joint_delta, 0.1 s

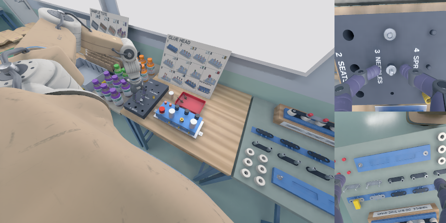R joints 131 2 136 76 53 51 102, 452 -431 275, 0 0 -100, 0 100 0, 126, tips 0 -74 146, 0 74 147. L joints 93 73 -123 97 -60 -3 -54, 300 505 16, 0 0 -100, 97 23 0, 28, tips 0 22 146, 0 -22 147. Torso joints 610. Base. Head 44 55. Camera 68 52 579, 41 40 -82, 70 -72 0

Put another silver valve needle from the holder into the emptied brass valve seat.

L499495501499500501504501t500500500i500500499
